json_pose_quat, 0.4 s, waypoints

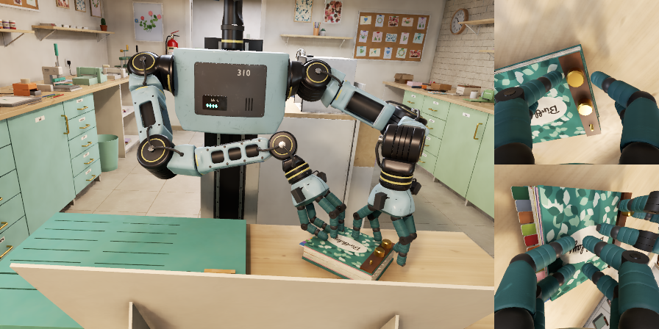R 394 248 54, 39 51 -77, 47 61 64, 7, tips 19 -9 129, 19 14 131, -19 14 131, -19 -9 129. L 441 347 56, 0 0 -100, 84 55 0, 30, tips 18 23 131, 19 -24 131, -19 -56 131, -19 56 131. Base. Camera 1062 40 441, -94 2 -33, 0 100 4
{"right": {"position": [0.394, 0.248, 0.054], "rotation": [0.109, 0.304, 0.890, 0.322], "gripper": 0.007, "thumb": [0.019, -0.009, 0.129], "index": [0.019, 0.014, 0.131], "middle": [-0.019, 0.014, 0.131], "ring": [-0.019, -0.009, 0.129]}, "left": {"position": [0.441, 0.347, 0.056], "rotation": [0.002, 0.476, 0.880, 0.000], "gripper": 0.030, "thumb": [0.018, 0.023, 0.131], "index": [0.019, -0.024, 0.131], "middle": [-0.019, -0.056, 0.131], "ring": [-0.019, 0.056, 0.131]}, "base": [0.000, 0.000, 0.000]}

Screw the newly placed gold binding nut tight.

{"right": {"position": [0.392, 0.243, 0.068], "rotation": [0.112, 0.304, 0.888, 0.325], "gripper": 0.012, "thumb": [0.019, -0.015, 0.131], "ring": [-0.019, -0.014, 0.130]}, "left": {"position": [0.447, 0.342, 0.082], "thumb": [0.019, 0.023, 0.131]}}
